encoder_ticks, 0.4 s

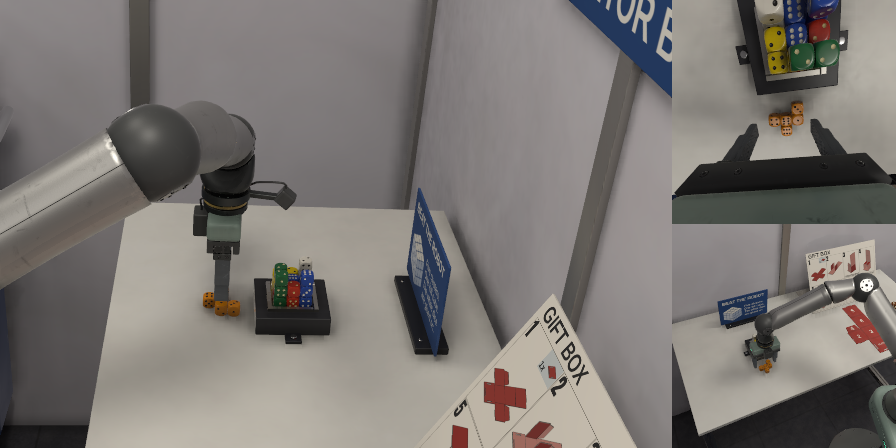R joints 64 57 61 91 -54 65 -97, 549 -249 49, -1 0 -100, -95 -30 0, 75. Torso joints 522. Base. Camera -645 -651 843, 86 17 -48, 24 -97 9
2774,2697,2740,3087,1438,2791,940,75,522,0,0,2048

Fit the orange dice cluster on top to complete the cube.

2774,2697,2738,3093,1433,2782,946,75,522,0,0,2048
